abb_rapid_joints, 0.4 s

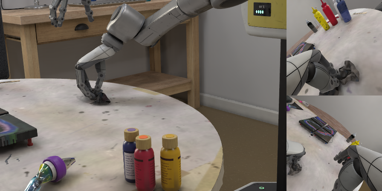R joints 19 88 -5 129 70 -74 47, 548 -439 213, 0 0 -100, 100 0 0, 104, tips 9 -10 133, 25 112 135, 7 113 135, -11 113 131. L joints 92 3 -98 80 50 -55 86, 601 -283 16, 0 0 -100, -87 50 0, 0, tips 17 -43 134, 26 -56 136, 5 -53 136, -11 -52 131. Torso joints 590. Camera 1280 833 357, -59 -76 -26, -78 62 -5
T_ROB_R: MoveAbsJ [18.7,87.9,-5.5,128.8,70.4,-74.2,46.6], vmax, fine, tool0;
T_ROB_R: g_MoveTo 103.7;
T_ROB_R: Set_thumb [8.8,-9.9,133.1];
T_ROB_R: Set_index [24.9,112.2,134.9];
T_ROB_R: Set_middle [6.5,112.7,135.3];
T_ROB_R: Set_ring [-11.4,113.1,131.4];
T_ROB_L: MoveAbsJ [92.1,2.8,-97.7,79.8,50.4,-55.1,85.9], vmax, fine, tool0;
T_ROB_L: g_MoveTo 0.0;
T_ROB_L: Set_thumb [17.3,-42.9,134.4];
T_ROB_L: Set_index [26.2,-55.7,136.2];
T_ROB_L: Set_middle [5.2,-53.0,135.8];
T_ROB_L: Set_ring [-10.9,-51.8,131.4];
Set_torso [590.0];

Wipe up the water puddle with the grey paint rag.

T_ROB_R: MoveAbsJ [18.7,87.9,-5.4,128.8,70.4,-74.2,46.6], vmax, fine, tool0;
T_ROB_L: MoveAbsJ [91.7,3.5,-97.5,77.5,51.7,-53.5,83.0], vmax, fine, tool0;
T_ROB_L: g_MoveTo 0.2;
T_ROB_L: Set_thumb [20.1,-69.2,122.6];
T_ROB_L: Set_index [20.8,-38.5,128.9];
T_ROB_L: Set_middle [5.4,-43.6,130.8];
T_ROB_L: Set_ring [-10.9,-51.7,131.4];
